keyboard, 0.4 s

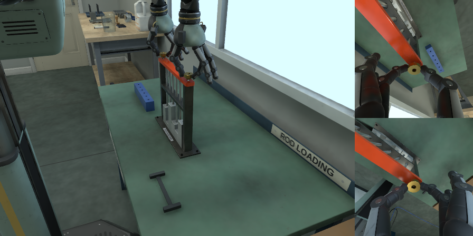R 32 270 752, -1 100 -1, 89 0 -45, 22, tips 0 -21 144, 23 79 145, 0 19 145, -23 78 145. L -56 271 985, 5 98 17, -96 0 29, 23, tips 0 22 144, 23 -78 145, 0 -18 146, -23 -87 141. Base. Camera 570, 0 49 87, 100 1 0

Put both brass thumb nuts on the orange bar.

R> a2 e43 x15 L> a3 f1 k1 e45 j1 x15
